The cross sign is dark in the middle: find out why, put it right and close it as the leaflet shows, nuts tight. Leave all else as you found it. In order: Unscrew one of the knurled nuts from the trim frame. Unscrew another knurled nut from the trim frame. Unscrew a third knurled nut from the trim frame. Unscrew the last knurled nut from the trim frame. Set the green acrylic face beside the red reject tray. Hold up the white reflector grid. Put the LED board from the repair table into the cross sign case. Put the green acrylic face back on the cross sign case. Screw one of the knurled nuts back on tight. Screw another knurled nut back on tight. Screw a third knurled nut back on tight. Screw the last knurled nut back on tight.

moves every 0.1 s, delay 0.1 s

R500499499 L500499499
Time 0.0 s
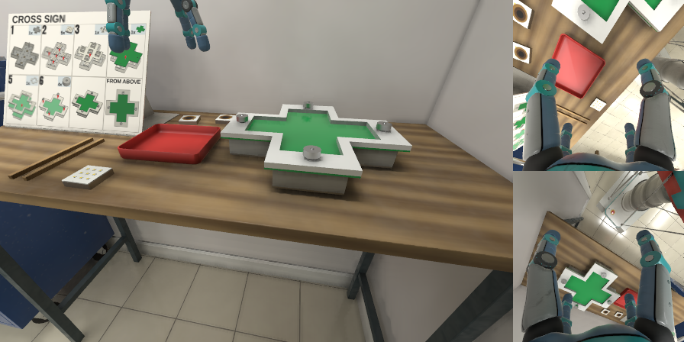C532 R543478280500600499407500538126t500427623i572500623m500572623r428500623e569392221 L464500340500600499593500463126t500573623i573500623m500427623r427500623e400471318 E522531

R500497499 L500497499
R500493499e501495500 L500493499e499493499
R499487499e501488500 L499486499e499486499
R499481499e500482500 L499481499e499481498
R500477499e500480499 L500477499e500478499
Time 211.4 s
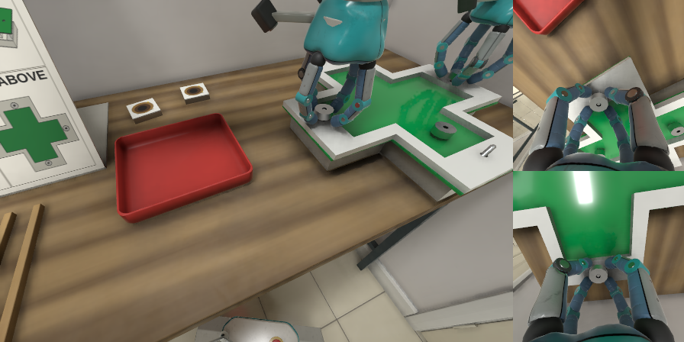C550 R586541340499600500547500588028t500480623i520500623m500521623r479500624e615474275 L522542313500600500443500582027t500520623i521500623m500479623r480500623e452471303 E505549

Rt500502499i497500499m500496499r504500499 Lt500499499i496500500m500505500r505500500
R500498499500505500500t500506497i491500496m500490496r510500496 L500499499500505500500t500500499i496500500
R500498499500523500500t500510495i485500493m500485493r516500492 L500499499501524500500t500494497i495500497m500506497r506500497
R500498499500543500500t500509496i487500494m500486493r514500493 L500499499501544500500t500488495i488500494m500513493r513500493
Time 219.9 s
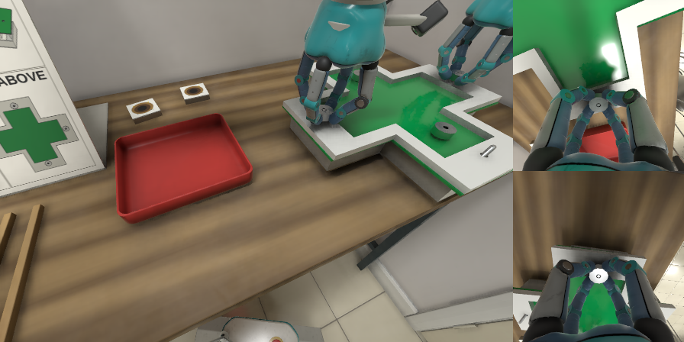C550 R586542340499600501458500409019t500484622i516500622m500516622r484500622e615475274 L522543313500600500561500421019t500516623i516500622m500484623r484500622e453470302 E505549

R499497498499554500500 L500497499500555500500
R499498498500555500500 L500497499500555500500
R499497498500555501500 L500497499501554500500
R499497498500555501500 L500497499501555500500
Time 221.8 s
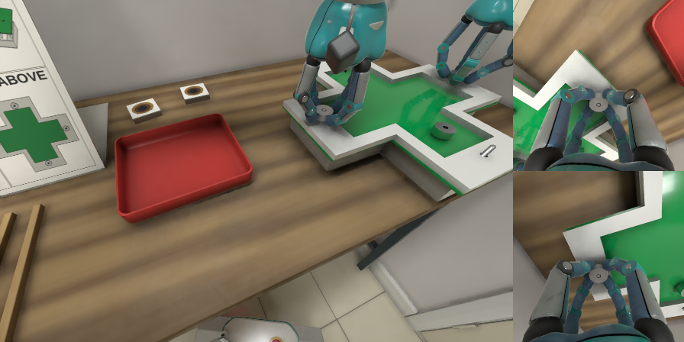C550 R586542340500600501414499551023t500482623i518500623m500518623r482500623e615477274 L522542313500600500415500447023t500518623i518500623m500482624r482500623e453469303 E505549

R500499499500446500500t500495500i505500500m500505500r495500500 L500499499500446500500t500506500i506500500m500494499r494500500
R499498499501445500500t500495500i506500500m500505500r495500500 L499499499500445500500m500493500r493500501
R500498499501445499500i504500501 L499498499500445499500i504500501m500496500r496500501
R500498499501445499500 L500498499500446499500r499500501
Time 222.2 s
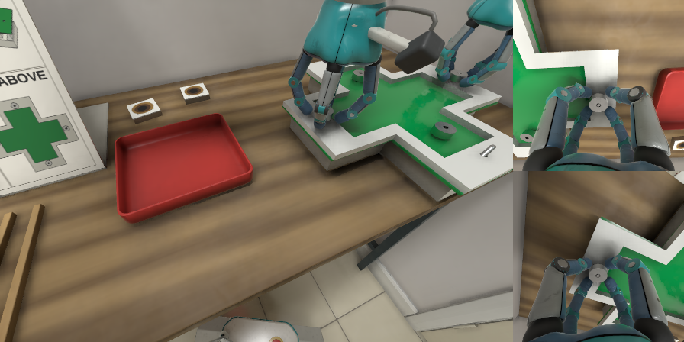C550 R586542340499600500403499474033t500477622i523500622m500523623r477500623e615476274 L522542313500600500479500402034t500524623i523500622m500476623r476500622e452469303 E505549

R500499499500446500500 L500499499500446500500
R500499499500446500500i501500500 L500499499500445500500
R500498499501445500500 L500499499500445500500
R500498499501445500500 L499498499500445500500
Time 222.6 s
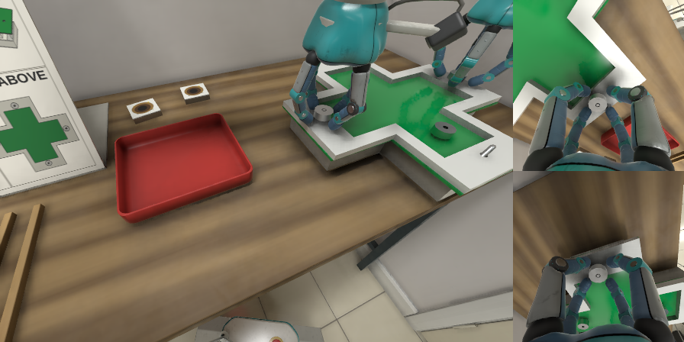C550 R586542340499600500452500412036t500476622i524500623m500525623r476500623e615476275 L522542313500600500556500417035t500524623i524500623m500475623r475500623e453469303 E505549

R500498499501445499500 L500498499500445500500
R500499499501445499500 L500499499500445499500
R500499499500445500500 L500499499500445499500
R500498499500446500500 L499499499500445500500
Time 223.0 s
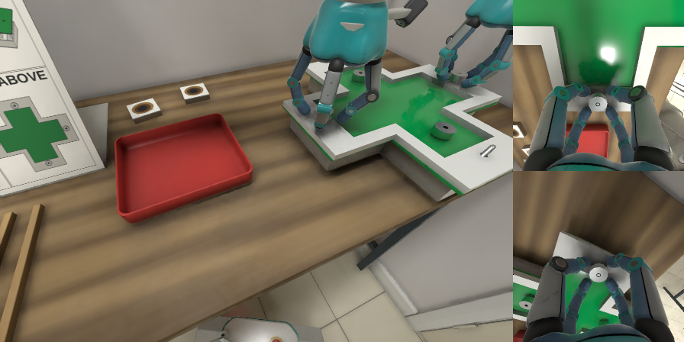C550 R586542340500600500531500405036t500476622i525500623m500525623r476500623e615475275 L522543313500600500599500484035t500524623i524500623m500475623r476500623e452470303 E505549

R500498499501446500500 L500498499500445500500
R500498499501445500500 L500498499500446500500
R500498499501445499500 L500498499500446500500
R500498500501445499500 L500499500500445500500e500504499
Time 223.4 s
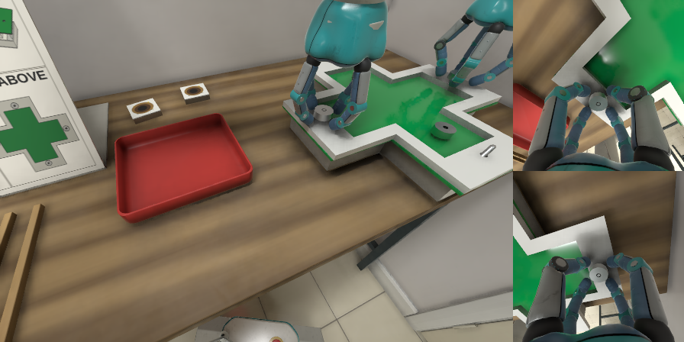C550 R586542340499600500590501456036t500476622i525500623m500525623r476500623e615474275 L522542313500600500580500560035t500524623i524500623m500475623r476500623e452470303 E505549

R500499499500445500500 L500499500500445500500
R500499499500445500500 L500499499500445500500
R500499499500445500500 L500499499500445500500
R500498500501446500500 L500498499500445500500
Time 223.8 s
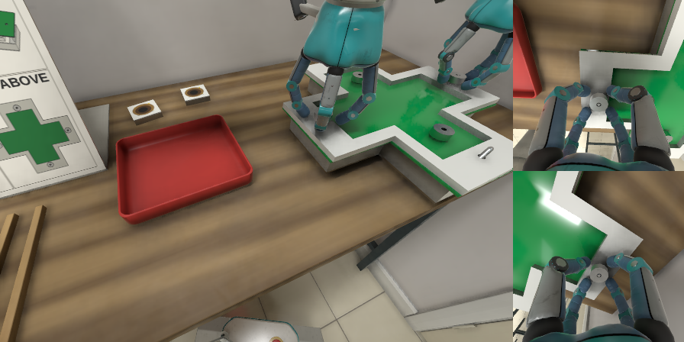C550 R586543340500600500593500536036t500476622i525500623m500525623r476500623e615474275 L522543313500600500511500599035t500524623i524500623m500475623r476500623e452472302 E505549

R499498499501446500500 L500498499500446500500
R500498499500457499500 L500499499500458500500
R500498499500479499500 L500499499500479500500
hold
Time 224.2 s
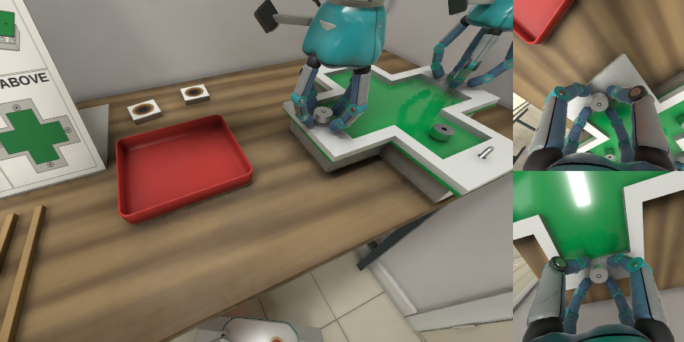C550 R586542340500600500551500586036t500476622i525500623m500525623r476500623e614474275 L522543313500600500447500585035t500524623i524500623m500475623r476500623e452472302 E505549

hold
Rt500503500i496500500m500497500r503500500 Lt500496500i497500500m500504500r504500500
Rt500509500m500496500r504500500 Lt500495500i496500500r505500500
R500499499500501500500t500503500i495500500m500496500r504500500 L500499499501501500500t500495500i496500500m500504500r505500500
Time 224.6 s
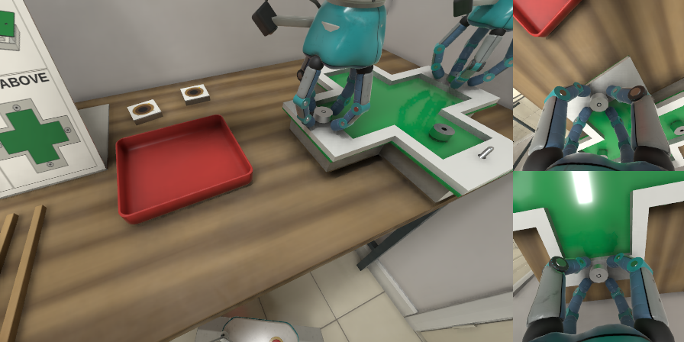C550 R586542340500600500550500587033t500477622i523500623m500523623r477500623e615474275 L522543313500600500446500584032t500522623i523500623m500477623r477500623e452472302 E505549

Rt500504500i495500500m500496500r504500500 Lt500495500i496500500m500505500r505500500
R500498499500501501500t500503500i495500500m500496500r504500500 L500498499500501500500t500496500i496500500m500505500r505500500
R499498499500505501500i496500500m500496500r504500500 L499498499500505500500t500499500i496500500
R500498499500523500500i496500499m500496499r504500499 L500499499500523500500t500496498i495500498m500505498r506500497
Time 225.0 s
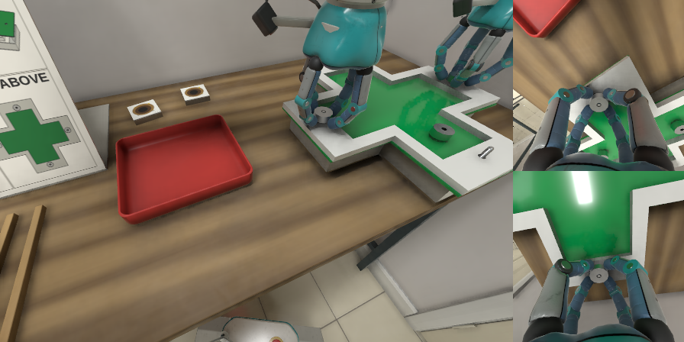C550 R586542340499600500551500586023t500483623i518500623m500519623r481500623e615474275 L522543313500600500447500585023t500518624i519500623m500482623r482500624e452472302 E505549

R500499499500542500500t500505497i490500495m500491496r509500496 L500499499500543500500t500492496i491500495m500510495r512500494
R500499499500552500500t500508495i486500492m500487493r513500493 L500499499500552500500t500491495i489500494m500512494r514500493
R500498499500554500500i487500493r512500494 L500498499500554500500
R500498499500554500500m500488494 L500498498500554501500
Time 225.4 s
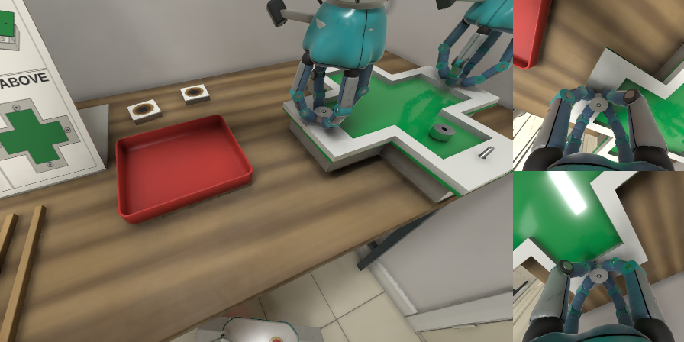C550 R586543340500600500592500540020t500484622i516500622m500517622r484500622e615475275 L522543313500600500506500600019t500516622i517500622m500484622r484500623e452471302 E505549

R500497499500554500500t500508496 L500498498501554501500
R500497499500555500500i487500493m500488494r512500494 L500497498500554500500
R500498499500555501500i486500493m500487494 L499497499500554500500t500491496i488500494m500512494r514500493
R500497499500554501500 L500498499500555500500m500511494r513500493
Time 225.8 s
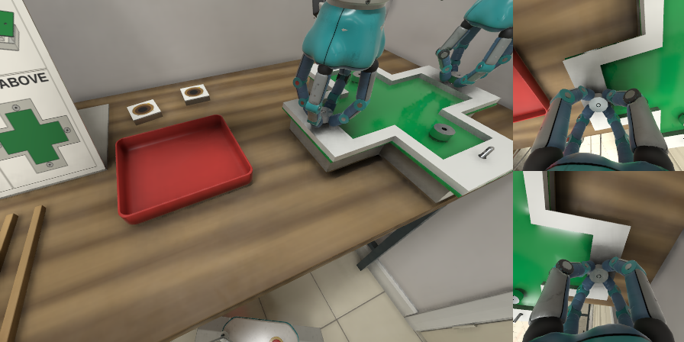C550 R586543340500600500592500462019t500484622i516500622m500517622r484500622e615475275 L522543313500600500576500565019t500517622i517500622m500484622r484500623e453471302 E505549

R500497498499554500500t500509496r513500494 L500498499500555500500t500492496i490500495r512500493
R500498498499555500500i485500492m500486493r513500493 L500497499500554500500m500510495r512500494
R500497498500555500500t500510495i484500492m500485493r514500493 L500497499501554500500
R500497498500554500500t500511495i483500491m500484492r516500492 L500497498501554500500
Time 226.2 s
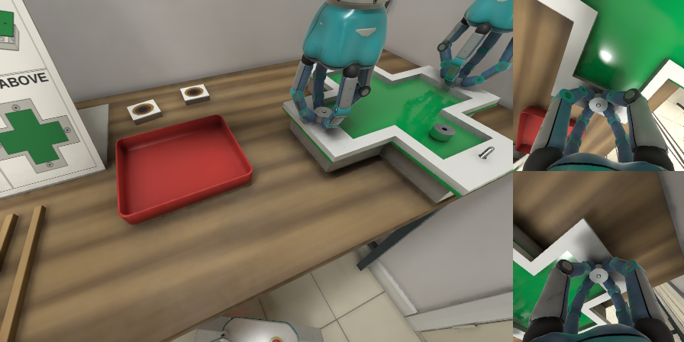C550 R586543340500600500537500407019t500484622i516500622m500517622r484500622e615476274 L522543313500600500600500491019t500516622i517500622m500484622r484500622e453470302 E505549

R500497498500554500500 L500497498500555500500
R500497498500554500500t500511494 L500497499500554500500
R500497498500554501500i483499491 L500497499500554500500
R499497498500554501500 L500497498500555500500
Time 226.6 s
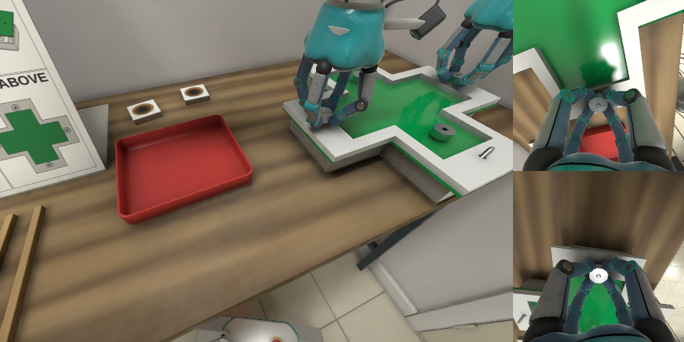C550 R586543340500600501459500409019t500484622i516500622m500516622r484500622e615477274 L522543313500600500562500422019t500516622i517500622m500484622r484500622e453470302 E505549

R499497498499554500500 L500497498500555500500
R499497498499555500500 L500497498501554500500
R499497498500555500500 L500497498501554500500
R499497498500554501500 L500497498500554501500
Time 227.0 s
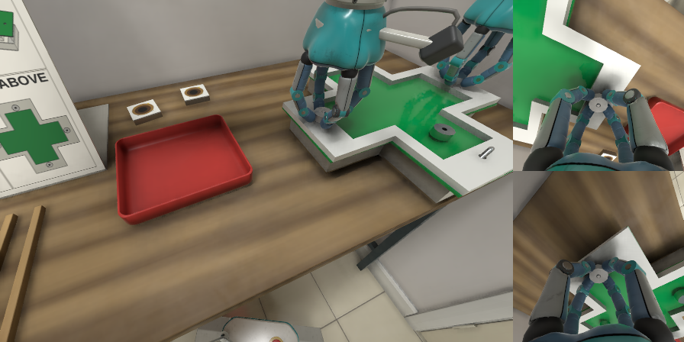C550 R586543340500600500406500467019t500484622i516500622m500517622r484500622e615478274 L522543313500600501487501401019t500516622i517500622m500483622r484500623e452470302 E505549

R499497499500554501500 L500497499500554501500
R499497499500554500500e500499501 L500497498500555500500
R499497499500551500500 L500497498500551500500m501511495
R499497499500532500500 L500497499500532500500t500491496i488500494m501513493r515500492
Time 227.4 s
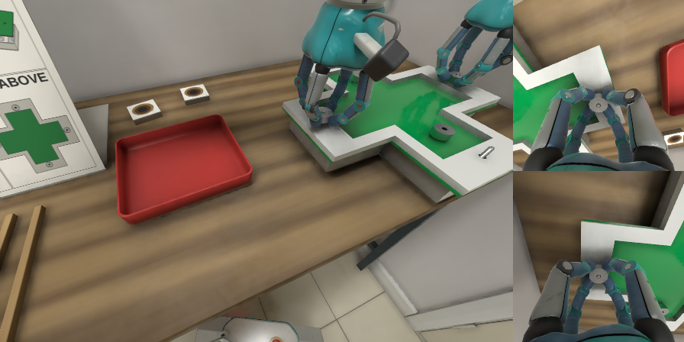C550 R586542340500600500410500544019t500484622i516500622m500517622r484500622e615477274 L522543313500600500420500440019t500516622i516500622m500483622r484500623e453470303 E505549

R499497499500512501500i483499491m500484491r516499491 Lt500490495i486500493m501515492r516500491
Lt500491496i488500495m501513494r514500493
Ri483499491r516499491 L500497498500500500500t500492497i491500496m501510495r512500494
Rt500508496i487499494m500488494r512499494 Lt500494498i493500497m501508497r509500496
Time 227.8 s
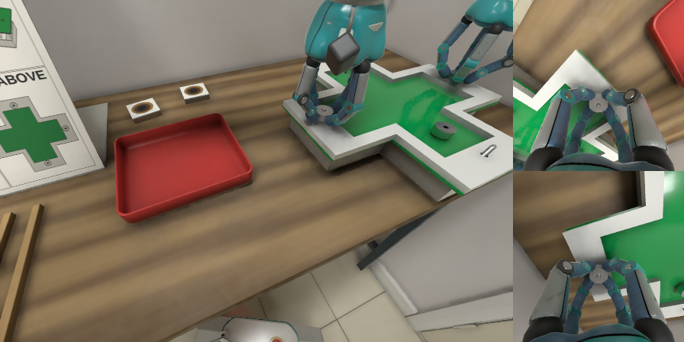C550 R586542340499600500420499560019t500484622i516500622m500517622r484500622e615477274 L522543313500600500410500457019t500516623i516500622m500483622r483500623e453469302 E505549

Rt500503499i495500498m500496498r504500498 Lt500498499i497500499m500503499r503500499
R499497499500496500500t500499500i501500500m500501500r499500500 L499498499500496500500t500501500i501500500m500499500r499500500
R499498499500477500500t500498500i502500500m500502500r498500500 L499498499500477500500t500502500i502500500m500498500r498500500
R499498499501457500500t500497500i503500500m500503500r497500500 L499498499500457500500t500503499i503500499m500497499r498500499
R500498499501448499500t500497500i504500500m500504500r496500500 L500498500500448500500t500504499i504500499m500496499r497500499
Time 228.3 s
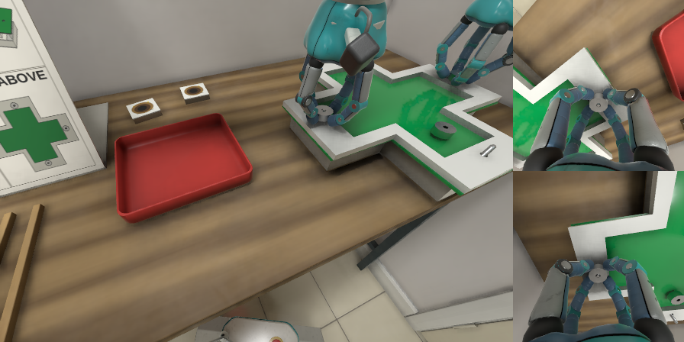C550 R586542340499600500405499532025t500481623i518500623m500519622r480500623e615477274 L522542313500600500429500430025t500519623i519500622m500481623r481500623e453469303 E505549

R501498499501447499500t500495500i505500500m500505500r495500500 L500499500500447500500t500505500i505500501m500495500r495500500
R500499499500446499500i505500500 L499499499501446500500
R500499499500446500500 L499499499501446500500i503500501m500497501
R500499499500446500500m500502501 L500498499500446499500
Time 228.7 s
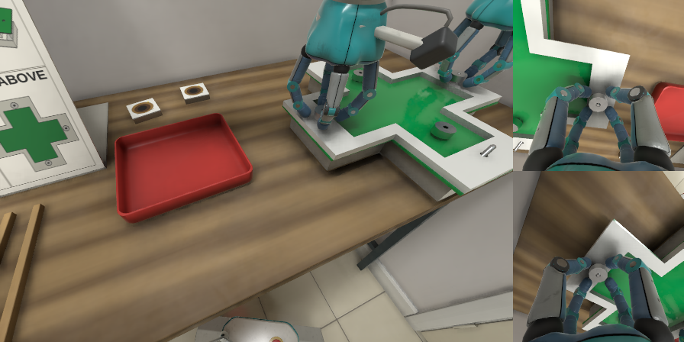C550 R586542340499600500411500454034t500476623i524500623m500523622r476500623e615476275 L522543313500600501500501400034t500524623i523500623m500476623r476500623e453469303 E505549

R501498499501447500500 L500499499500446499500t500501500
R500498499501446500500 L500499499500446500500i501500500
R500498499501446499500 L500499499500447500500
R500499499501447499500 L500498499500447500500
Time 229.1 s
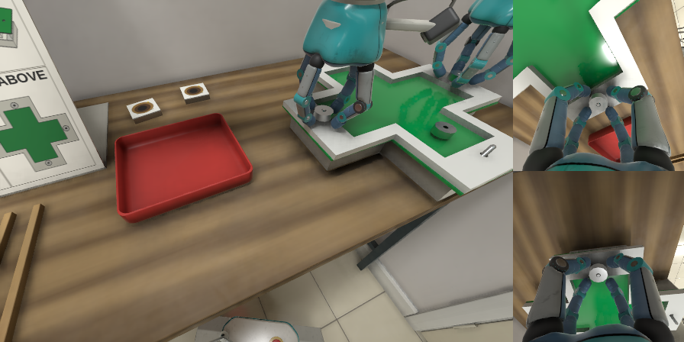C550 R586542340500600500470500404036t500476623i524500623m500525623r476500623e615475275 L522543313500600500571500430035t500524623i524500623m500476623r476500623e453469303 E505549

R500499499500447500500 L499498499500446499500
R500499499500446500500 L500498499500446499500
R500498500501446500500 L500499500500446500500
R500498500501446500500 L500499499500446500500
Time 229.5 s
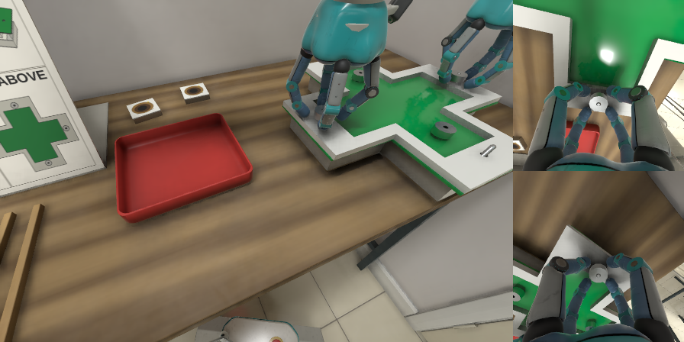C550 R586542340499600500547501412036t500476623i524500623m500525623r476500623e615475275 L522542313500600500600500502035t500524623i525500623m500476623r476500623e453470303 E505549

R500498499501446499500 L500499499500446500500
R499498499501446499500 L500498499500446500500e498504499
R500498499500446500500 L500498499500446500500
R500499499500446500500 L500499499500446500500
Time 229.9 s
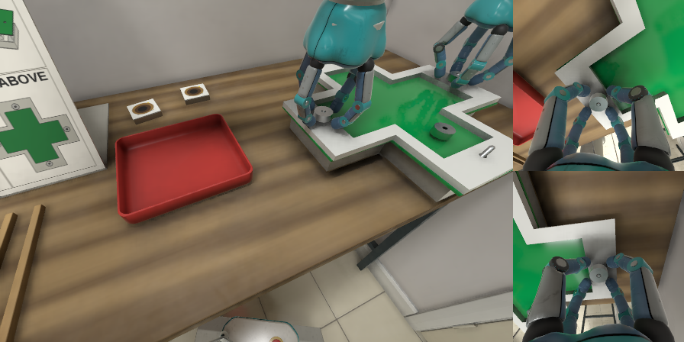C550 R586542341500600500596501472036t500476623i524500623m500525623r476500623e615475275 L522543313500600500568500573035t500524623i525500623m500476623r476500623e452471303 E505549

R500499499500446500500 L500499499500446500500
R500498499501447500500 L500498499500447500500
R500498499501447500500 L499499499500447500500
R500498499501446499500 L499499499500446500500
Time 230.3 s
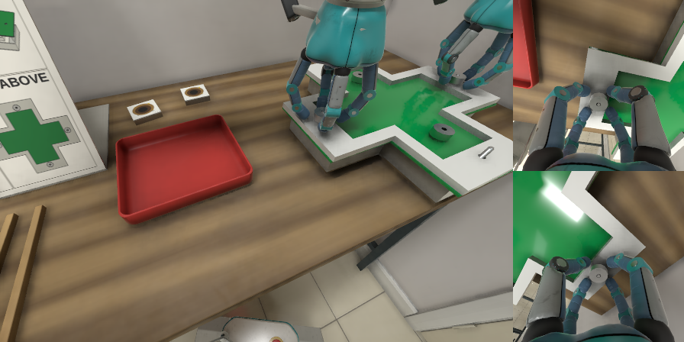C550 R586543340499600500587500549036t500476623i524500623m500525623r476500623e615474275 L522543313500600500496500600035t500524623i525500623m500476623r476500623e452472302 E505549

R500498500500450499500 L500498500500449500500
R500499499500468500500 L500498500500468500500
R499499499 L500499499
R500499499500498500500
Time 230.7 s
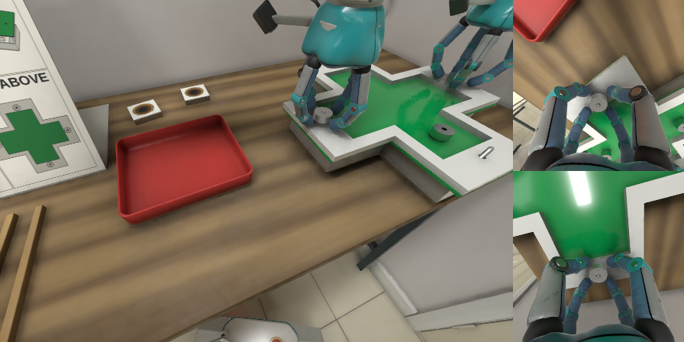C550 R586543340499600500554500584036t500476623i524500623m500525623r476500623e615474275 L522543313500600500450500586035t500524623i525500623m500476623r476500623e452472302 E505549

L500499499501500500500
R500498499
L500498499
hold
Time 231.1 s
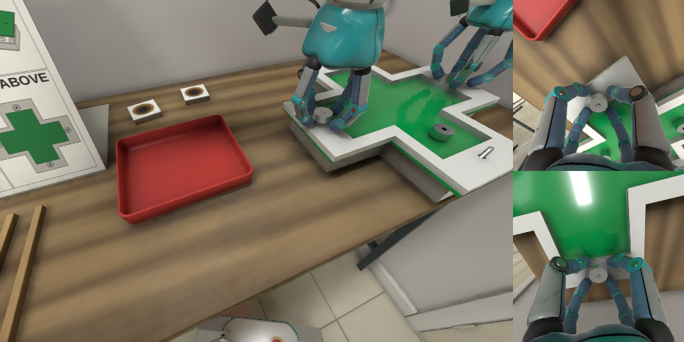C550 R586543341500600500554500584036t500476623i524500623m500525623r476500623e614474275 L522543313500600501450499586035t500524623i525500623m500476623r476500623e452472302 E505549

hold
Rt500504501i496500501m500495500r504500501 Lt500496500i496500500m500504500r505500500
R500499499500501500500 L500499499500501500500
Rt500504500i496500500m500495500r505500500 Lt500496500i496500500m500504500
R500499499500501500500t500506500i494500500m500495500r506500500 L500499499500501500500t500496500i496500500m500505500r505500500
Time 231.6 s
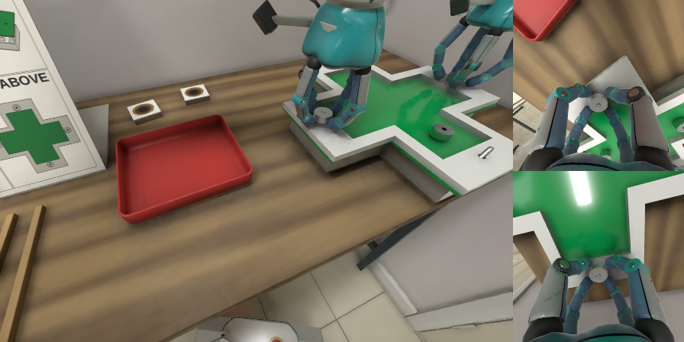C550 R586543340500600500555500584028t500480623i521500624m500521623r479500624e614474275 L522543313500600501450499587028t500521623i521500623m500479623r480500623e452472302 E505549

R500499499500501500500t500503499i496500499m500497499r503500499 Lt500496500i496500500r504500500
R500498499500505500500t500507497i490500496m500491496r509500496 L500499499500504500500t500496500i496500500m500504500
R500498499500523500500t500511494i485500492m500485492r515500492 L500499499500523500500t500498499i496500498m500504498r505500498
R500498499500542500500t500513493i481500490m500481490r519500490 L500498499500542500500t500495497i491500496m500510495r510500495
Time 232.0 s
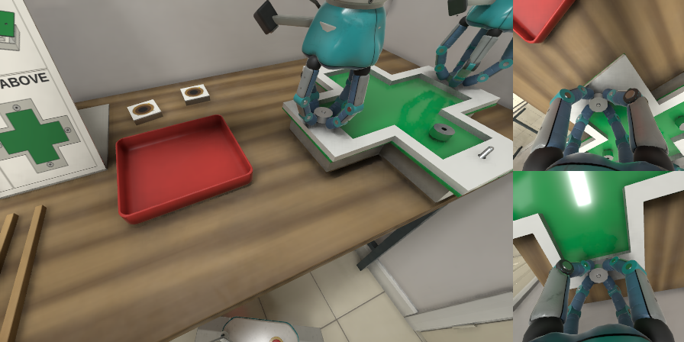C550 R586543340500600500567500574020t500484622i517500622m500517622r484500622e614474275 L522543313500600500464500593021t500517623i518500623m500482623r483500623e452472302 E505549

R500498499500551500500m500483491r517500491 L500498499500551500500t500493496i488500494m500513493r514500493
R499497499500553500500t500512494i483500491 L500498499500553500500m500512494
R500497499500553500500 L499498499500553500500r512500494
R500497499500553500500 L499498499501553500500m500511495
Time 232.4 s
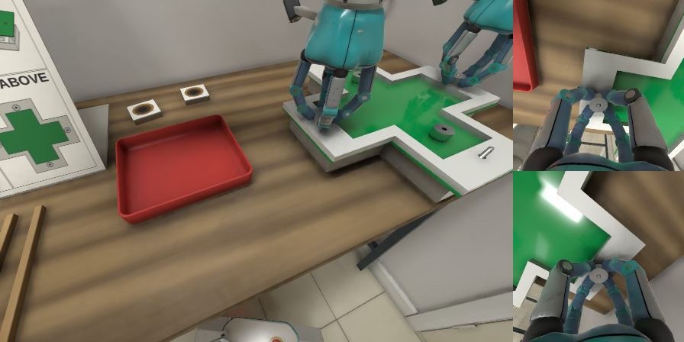C550 R586543340500600500600500507019t500484622i516500622m500516622r484500622e614475275 L522544313500600500538500592019t500516622i517500622m500483622r484500623e452472302 E505549

R500497499500553500500 L499497499501554500500
R500497499500553500500 L500497499500554501500
R500497499500553500500 L500498499500553501500
R500497499500554500500 L499497499500553500500
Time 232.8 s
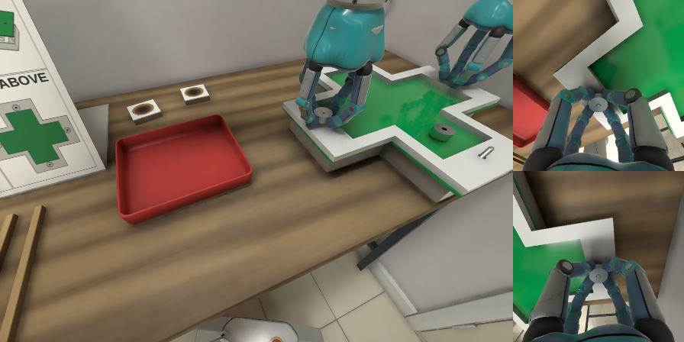C550 R586543340500600500576500435019t500484622i516500622m500516622r484500622e614475275 L522544313500600500593500538019t500516622i517500622m500483622r484500622e453471302 E505549

R500497499500554500500 L499497499500553500500
R500497499500553501500 L500498499500553500500
R500497499500553501500 L500497499501553500500t500492496i488500494m500512494r514500493
R500497499500553500500 L500497499501554500500t500493497i490500495m500511495r512500494
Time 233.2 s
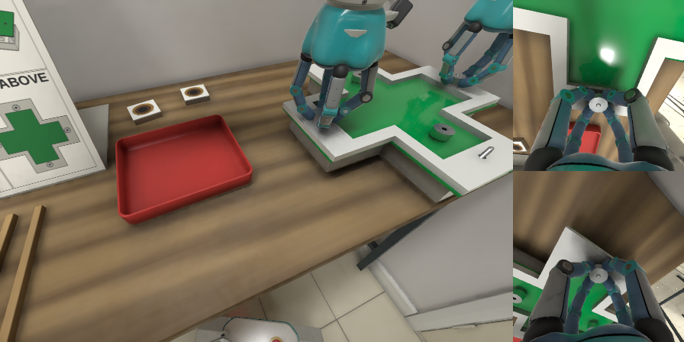C550 R586543340499600500507500400019t500484622i516500622m500516622r484500622e615476275 L522544313500600500592500461019t500517622i517500622m500484622r484500622e453471302 E505549

R500497499500553500500 L500497499500554500500
R500497499500553500500 L500497499500553500500
R500497499499554500500 L500497499500553500500
R500497499499554500500 L500497499500553500500
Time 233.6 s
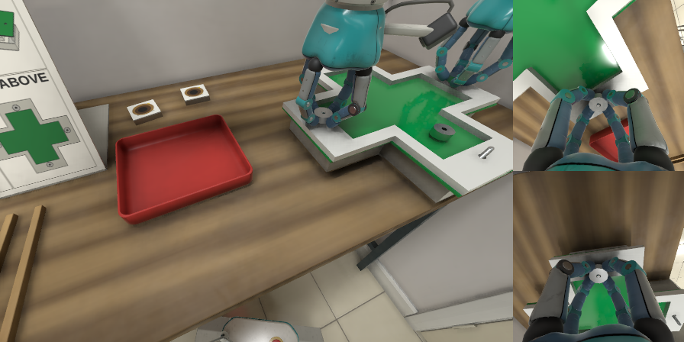C550 R586543340500600500434500425019t500484622i516500622m500516622r484500622e614477275 L522544313500600500537500407019t500516622i517500622m500483622r484500622e453470302 E505549

R500497499500553500500 L500497499500553500500
R500497499500553500500 L500497499501553500500
R500497499500554501500 L500497499501554500500
R500497499500554501500 L500497499500554501500
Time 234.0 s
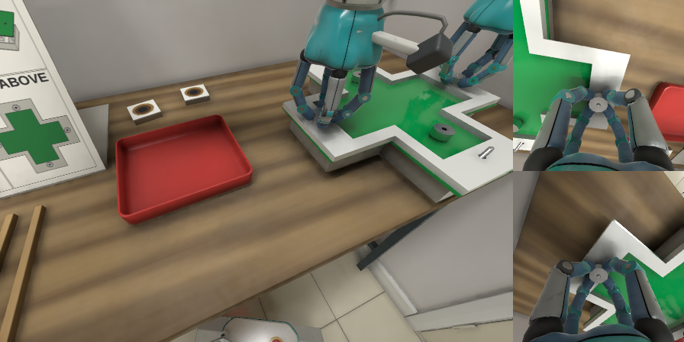C550 R586543340500600500400500494019t500484622i516500622m500516622r484500622e614478274 L522544313500600501460501408019t500516622i517500622m500483622r484500622e452470302 E505549

R500497499500553500500 L500497499500553501500
R499497499499549500500 L500497499500550500500
R499497499500531500500 L500497499500532500500
R500497499500512500500
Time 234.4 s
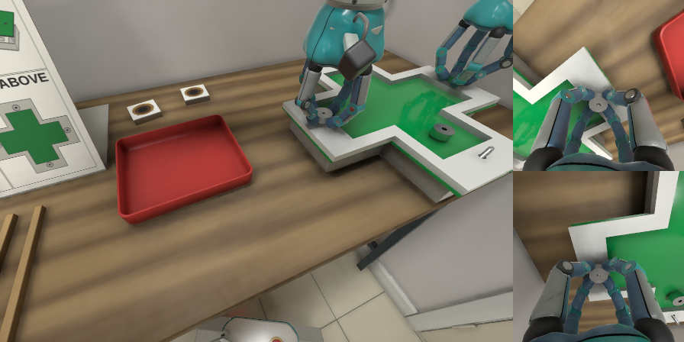C550 R586543340500600500417500556019t500484622i516500622m500516622r484500622e614479274 L522544313500600500412500452019t500516622i517500622m500484622r484500622e453470302 E505549

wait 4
R500496499
L499496499
hold
hold
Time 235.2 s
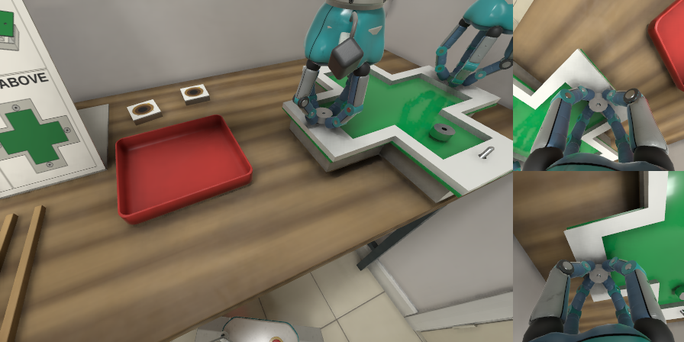C550 R586543340500600500418500558019t500484622i516500622m500516622r484500622e614479274 L522544313500600500412500453019t500516622i517500622m500483622r484500622e453470302 E505549

Rt500509496i487499494m500487494r513499494 L500496499t500494498i491501496m500509496r510501496
R499496499501496500500t500503499i495500498m500495498r504500498 L500496499500496500500t500498499i497500499m500503499r503500499
R499496499501478500500t500499500i501500500m500501500r499500500 L500496499500478500500t500501500i501500500m500499500r499500500
R499496499500458500500t500498500i502500500m500502500r498500500 L500497499501458499500t500502500i502500500m500498500r498500500
R500497499500448500500t500497500i503500500m500503500r497500500 L500498499501449499500t500503500i503500500m500497500r497500500
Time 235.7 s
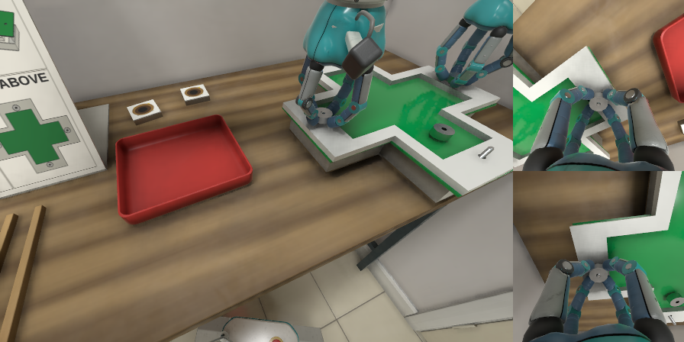C550 R586542341500600500404499529023t500482623i518500623m500518623r482500623e614478274 L522543313500600501431500428023t500519623i519500623m500482623r482500623e453470303 E505549

R500499498500447500500t500497499i504500499m500504499r496500499 L499499499500447500500t500504500i504500500m500496500r496500500
R500500498501447500500t500495500i505500500m500505500r495500500 L500499499499447500500t500505500i505500500m500495500r494500500
R500499499501447500500t500496500 L500499498500447500500
R500499499501447499500m500503501r497500501 L499499498500447500500m500497500r497500500
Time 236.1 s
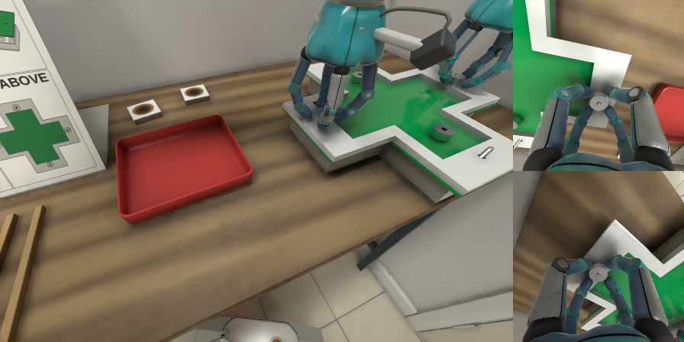C550 R586542340499600500412499453033t500477623i523500623m500522622r477500622e615477274 L522543313500600500502500400033t500524623i523500623m500477623r477500623e453470302 E505549

R499498499500447499500m500502501 L499499499500447499500
R500498499500447500500 L500499500500447499500
R500499499500447500500 L500498499500447500500
R500499499501447500500r499500500 L500498498500447500500
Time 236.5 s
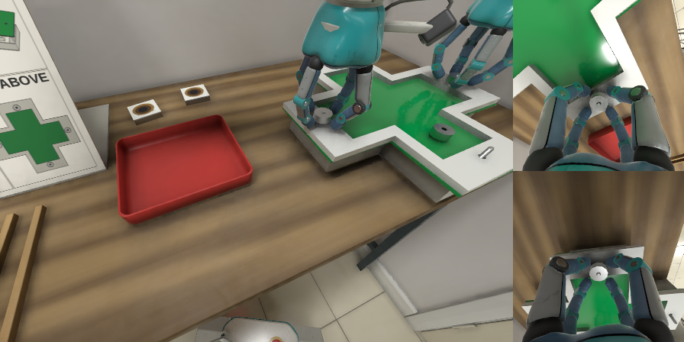C550 R586542340500600500471500404035t500476623i524500623m500524623r476500623e614476275 L522543313500600500572500431035t500524623i524500623m500476623r476500623e453470303 E505549

R499498499501447500500 L500498499500447500500
R500498499501447500500 L500499500500447500500
R500498499501447500500 L500499499500447500500
R500499499501446499500 L500499499500447500500
